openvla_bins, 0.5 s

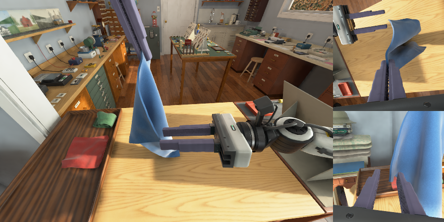R 0 67 316, -98 6 19, 13 -51 85, 35. L -50 -129 292, 31 75 59, -95 18 27, 3. Base. Head -3 40. Camera 535, 0 -77 -64

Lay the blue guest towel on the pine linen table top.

115 128 135 128 128 128 62 128 128 128 128 128 128 3 128 128 128 128 128
